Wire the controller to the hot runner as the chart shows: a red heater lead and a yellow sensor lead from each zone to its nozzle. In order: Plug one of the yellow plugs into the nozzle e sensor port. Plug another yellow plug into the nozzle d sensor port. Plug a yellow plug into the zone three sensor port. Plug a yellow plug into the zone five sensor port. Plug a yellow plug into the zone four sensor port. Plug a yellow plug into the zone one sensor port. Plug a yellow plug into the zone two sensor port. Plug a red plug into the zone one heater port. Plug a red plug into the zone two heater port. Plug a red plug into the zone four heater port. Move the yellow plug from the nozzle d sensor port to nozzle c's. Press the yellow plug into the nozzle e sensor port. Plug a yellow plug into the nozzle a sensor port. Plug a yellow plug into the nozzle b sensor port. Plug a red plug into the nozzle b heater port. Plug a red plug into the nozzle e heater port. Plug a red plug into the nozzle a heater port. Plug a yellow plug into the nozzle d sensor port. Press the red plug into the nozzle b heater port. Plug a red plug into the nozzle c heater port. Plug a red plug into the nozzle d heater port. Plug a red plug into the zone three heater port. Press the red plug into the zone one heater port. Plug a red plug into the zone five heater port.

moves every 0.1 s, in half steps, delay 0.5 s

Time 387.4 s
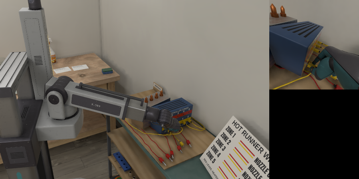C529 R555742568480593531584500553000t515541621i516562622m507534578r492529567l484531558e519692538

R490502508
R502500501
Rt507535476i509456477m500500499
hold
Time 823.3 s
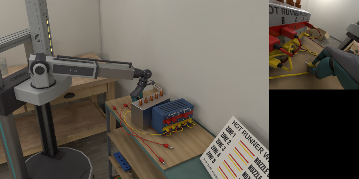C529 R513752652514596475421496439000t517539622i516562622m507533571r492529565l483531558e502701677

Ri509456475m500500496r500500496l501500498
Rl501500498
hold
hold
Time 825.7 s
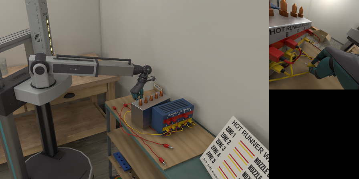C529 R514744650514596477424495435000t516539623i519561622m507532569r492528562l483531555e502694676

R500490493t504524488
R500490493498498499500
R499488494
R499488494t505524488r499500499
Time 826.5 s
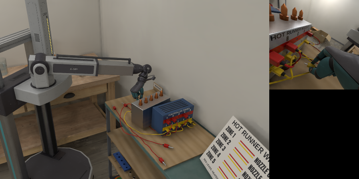C529 R514741649514596476424495435000t517539623i520561622m507532570r493529563l483531557e501692675

R498490492t505525488
R498490492
R498490492
R500492493498498499500
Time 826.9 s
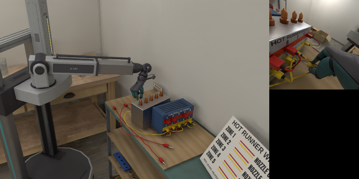C529 R514739648514596476425495435000t518539623i520561622m507532570r492529563l483531557e501690674

R500492490
R498494489
R499496487
R499498487
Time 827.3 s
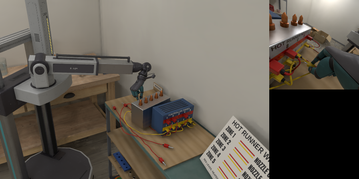C529 R513737647515596476425495434000t519539623i520561622m507532570r492529564l483531557e500688673

R499498487
R497496486500498500500
R497496486
R497498486t504525488i500479493
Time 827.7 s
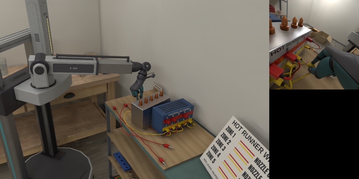C529 R513735645515596476426495433000t520539623i519561622m507532570r492529564l483531557e500687672

R497500486499500502500
R496500488
R498500489t501524488i503481494
R499500487
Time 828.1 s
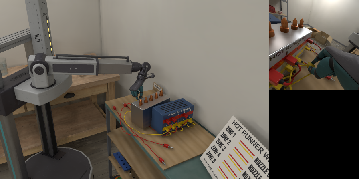C529 R513735642516596476426495433000t520539623i519561622m507532570r492529564l483531557e499686670

R497500486502500501500t498523488
R496500488i502479493
R496500488
R497500486t497522489
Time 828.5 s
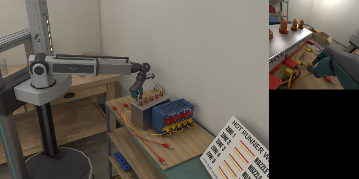C529 R512735640515596475426494433000t524540623i516561622m507532570r492529564l483531557e498687668

R497500486499500502500
R499502487
R499502487t496521490
R497502486
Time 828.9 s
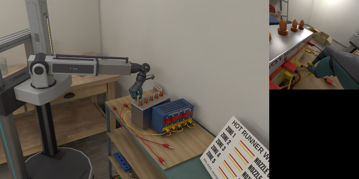C529 R511735638514596476426494433000t524541622i516562622m507532570r492529564l483531557e498686666

R496502488502500501500
R498502489t495521490i504478493
R499502487
R497502486499500502500
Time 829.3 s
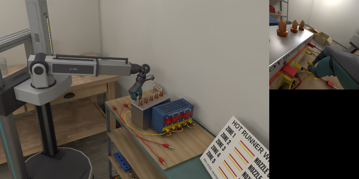C529 R511735635514596475426493433000t524542622i516562622m507532570r492529564l483531557e498687664

R496504488t494521490
R498506489
R498506489t494524488i502476492
R498506489t495528484i503472489
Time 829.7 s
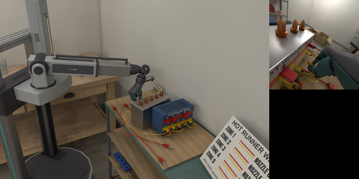C529 R510736633513596476426493433000t523542622i516561622m507532570r492529564l483531557e497687662

R498506489502500501500t496532481i504468486
R498508489t497537477i504465483
R500508490t499539474i508461480
R500506490499500502500t499542470i509458476
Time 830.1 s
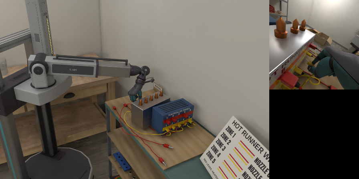C529 R510737631513596475426493433000t523541622i518561622m507532570r492529564l483531557e497688660

R500506490
R500508490
R500510490
R500510490
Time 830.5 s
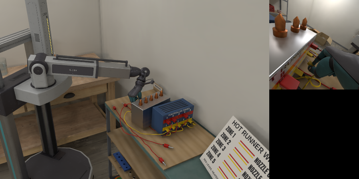C529 R509738629512596476426493433000t522541622i516560622m507532570r492529564l483531557e497690658

R500508490
R500506490501500503500t498541470i509457475
R499504494
Rt497541471
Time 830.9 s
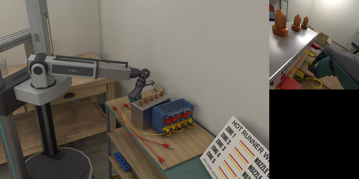C529 R509740628512596476426492433000t523542622i516560622m507532570r492529564l483531557e497691657

hold
hold
R501500496
hold
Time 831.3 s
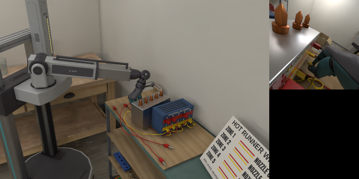C529 R509742626511596476426491433000t523542622i516561622m507532570r492529564l483531557e497693656

R499500497500498500500
R499500497500496500500t496540471i509456474
R501500498500492500500
R503500499500490500500
R501500498500490500500
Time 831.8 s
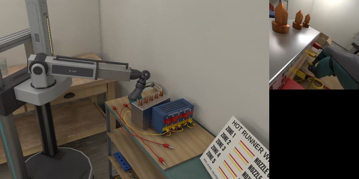C529 R509742626510596476426491433000t522542622i516561622m507532570r492529564l483531557e498693656

R500500500500490500500
R502498501500492500500
R502498501500494500500
hold
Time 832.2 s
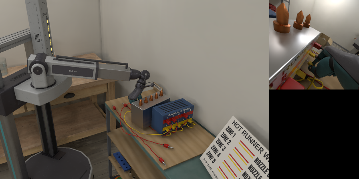C529 R510742626511596476428491431000t522542622i516561622m507532570r492529564l483531557e497693656

R499500497t496540471i509455473
hold
hold
hold
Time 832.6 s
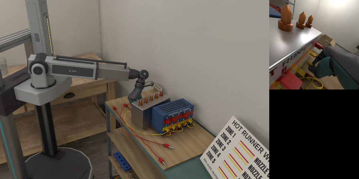C529 R510742627513596477433491426000t521542622i516561622m507532570r492529564l483531557e495693657

Rt498539472i509454473
hold
hold
hold
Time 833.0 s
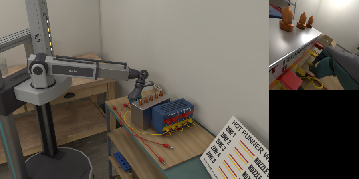C529 R510742627513596477434491425000t519542622i516562622m507532570r492529564l483531557e495693657

hold
hold
hold
hold
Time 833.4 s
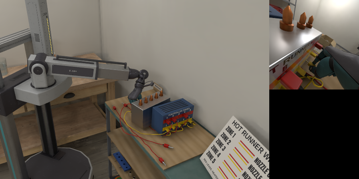C529 R510742627513596477434491425000t518542622i516562622m507532570r492529564l483531557e495693657

hold
hold
hold
hold
hold
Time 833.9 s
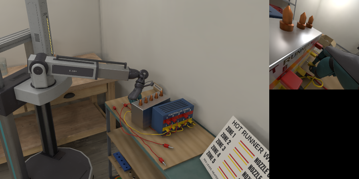C529 R510742627513596477434491425000t518542622i516562622m507532570r492529564l483531557e495693657

hold
hold
hold
hold
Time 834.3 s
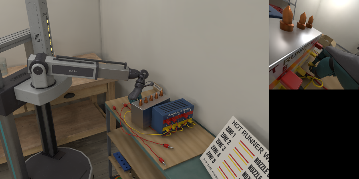C529 R510742627513596477434491425000t517542622i516562622m507532570r492529564l483531557e495693657

hold
hold
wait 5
R498500496
R494498494
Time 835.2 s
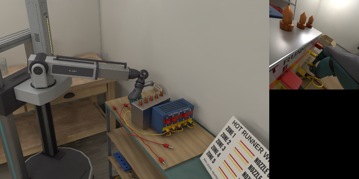C529 R510742627513596477434491425000t517542622i516562622m507532570r492529564l483531557e495693657

R496498492
R496498492
hold
hold
R498498496
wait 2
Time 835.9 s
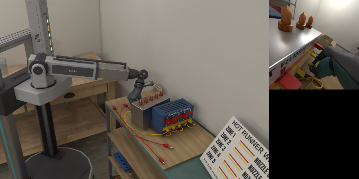C529 R510742626513596477434491425000t517542622i516562622m507532570r492529564l483531557e494693657

hold
hold
hold
hold
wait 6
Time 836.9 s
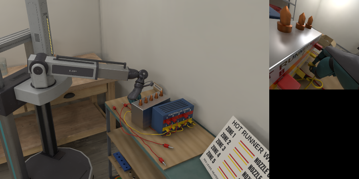C529 R509742626513596477434491425000t517542622i516562622m507532570r492529564l483531557e494693657

hold
hold
hold
hold
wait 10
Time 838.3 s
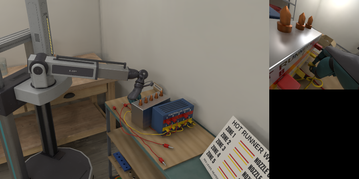C529 R509742626513596477434491425000t517542622i516562622m507532570r492529564l483531557e494693657

hold
hold
Rt501539473
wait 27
R498500496
R496502495
hold
R499500494
R502500494
R503500492
R503500492
R500498493
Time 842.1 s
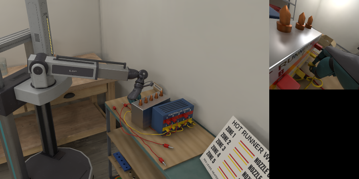C529 R509742626513596477434491425000t517542622i516562622m507532570r492529564l483531557e494693656

R501498491
R503500492
R502500494
Rt503540473
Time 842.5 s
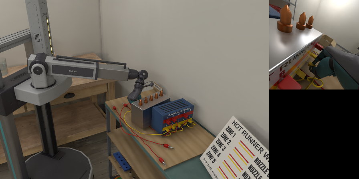C529 R510742625513596477434491425000t517542622i516562622m507532570r492529564l483531557e494693656

hold
hold
hold
hold
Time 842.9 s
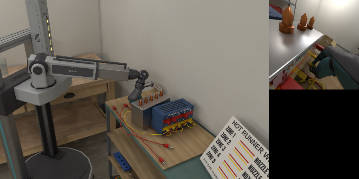C529 R510742624513596477434491425000t516542622i516562622m507532570r492529564l483531557e495693655

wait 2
Rt504540472i509454474
R500500493
R503500492
R503500492
R502500489
R505500489
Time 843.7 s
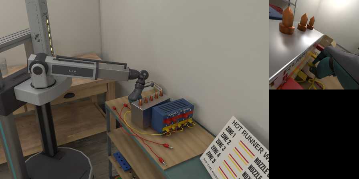C529 R510742624513596477434491425000t515541622i516562622m507532570r492529564l483531557e495693655

R506500492
R506502492
R506502492t506540473
R508502491
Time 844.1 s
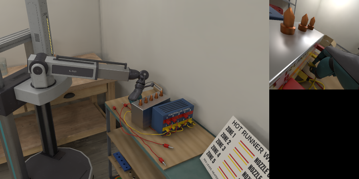C529 R511742624513596477434491425000t515541622i516562622m507532570r492529564l483531557e495693655

R508502491
R508502491
hold
R502500497500500500500
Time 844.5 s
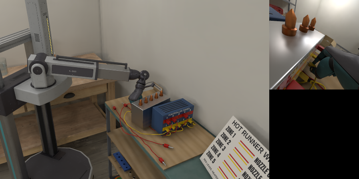C529 R511742623513596477434491425000t515542622i516563622m507532570r492529564l483531557e496693654

R499502497
hold
hold
R501500496t507539473
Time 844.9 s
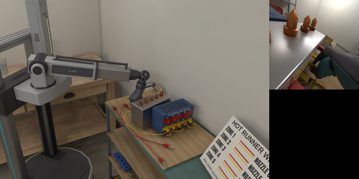C529 R512742623513596477434491426000t515542622i516563622m507532570r492529564l483531557e497693654

hold
hold
R500500493
R501500491501498498500
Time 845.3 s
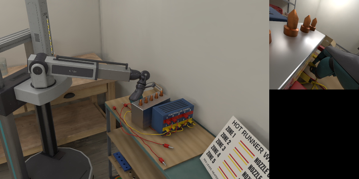C529 R512742623513596477433491426000t515542622i516563622m507532570r492529564l483531557e497693654

R503500492
R503500492
hold
hold
R506502492
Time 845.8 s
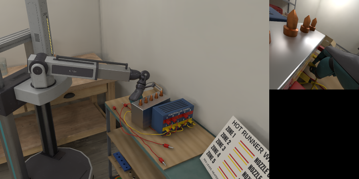C529 R512742623513596477434491426000t515542622i516563622m507532570r492529564l483531557e497693654

R507502490t508540472i510454474
hold
hold
R504502493
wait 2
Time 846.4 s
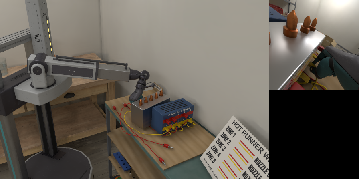C529 R512742622513596477434492426000t515542622i516563622m507532570r492529564l483531557e497693653

R499502497
R497502501
R495500504
R494500506
R494500506
hold
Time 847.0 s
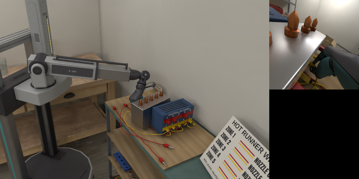C529 R512742622513596477434492426000t516542622i516563622m507532570r492529564l483531557e497693653

hold
hold
hold
R497500501t501522489i504475491
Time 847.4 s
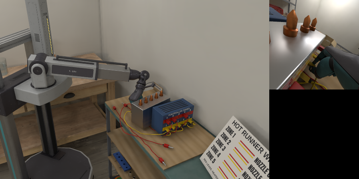C529 R512742623514596477434492425000t518542622i516563622m507532570r492529564l483531557e496693654

R498500499t499500500i500499500r500499500l501500500
Rt500499500i500501500r500500499l499500500
Ri500501500r500501500l500500501
Rt500500499r500501500l501500500
Rt499500499i500501500l501500500
Rt499496499i500505500m500500501l500500501
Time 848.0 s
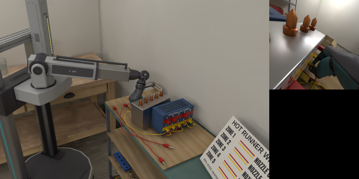C529 R512742623514596477434492425000t519541622i516562622m507532570r492529564l483531557e496693654

Rt497491499i499507500m500500503r499500507l500500502
Rt496489500i499505500m500502511r499501506l500501508
R501498498t497493500i499501500m500501508r499500505l501500508
R499488502t499498500m500501505r500502508l500501510
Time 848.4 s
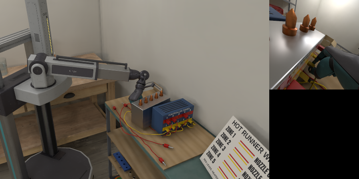C529 R512742623514596477434492425000t519539622i516565623m507532570r492529564l482531557e496693654

R496478507i500497500m500501506r500501507l500501507
R492468516499502497500t500501500i500497500r500501504
R488462525499506494500i500497500r500500502
R485462533499510494500i500497500m500501503l500501502
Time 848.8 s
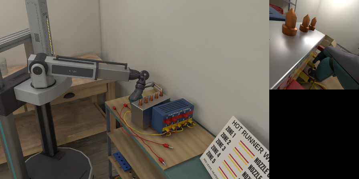C529 R512742623514596477434492425005t517531621i515571623m507533574r492529569l482531559e496693654

R484466538500510493500t499498500i500499500m500501502
R494470530501508491500i500501500m499502502
R507470522505508489500
R523470520506508487500
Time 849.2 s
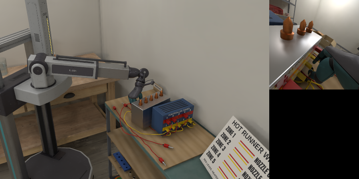C529 R511738625514596477434492426007t516529621i515568623m507534583r492531577l482531569e495689656

R534470521507506486500
R540478522509506487500
R543484519509506487500
R549494509
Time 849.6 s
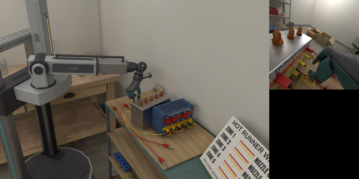C529 R508730633519595476428496430008t515528622i515567623m507535586r492531578l482532570e492682662

R552502499502500497500
R545512487
R532518481
R521522483
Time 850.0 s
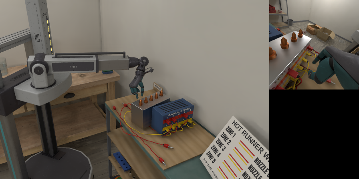C529 R514724638526594479425506434009t515528622i515568623m506536587r492531578l482532570e496675664

R512522489
R504514493
hold
hold
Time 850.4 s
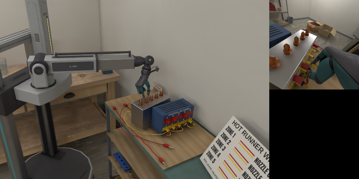C529 R525724639530594481424511436009t515528622i515568623m506536587r492531578l482532570e505674664

hold
hold
Rt500501501i500497500
Rt500504500i501494499
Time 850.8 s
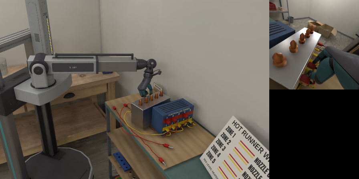C529 R528728637530593481424511436009t515528622i515568623m506536587r492531578l482532570e508678662

Rt500505500
Rt500505500
Rt500504500i499504500
Rt500504500i499505501
Rt500504500i499505501
Rt500504500i500504500
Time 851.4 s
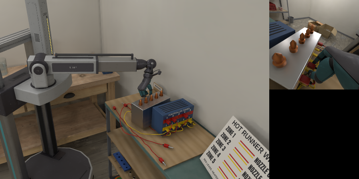C529 R528728637530593481424512436007t515529622i515565623m506536587r492531578l482532570e507678662

Rt500502500
Rt501510496i502487498m500499499r500500498l500500499
Rt503524488i504471492m501498496r500499496l501499497
Rt506536477i508459482m501498496l502499496
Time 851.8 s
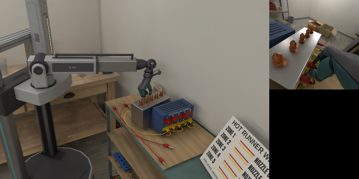C529 R528728637530593481424512436002t515535622i515568623m506536587r492531578l482532570e507678662

Rt507538474i509459479m501498496r500499496l502499496
Rm500498496r500499496l502500496
Rm500498496r500499496l501499496
Ri508460480m500498496r500499496l501499496
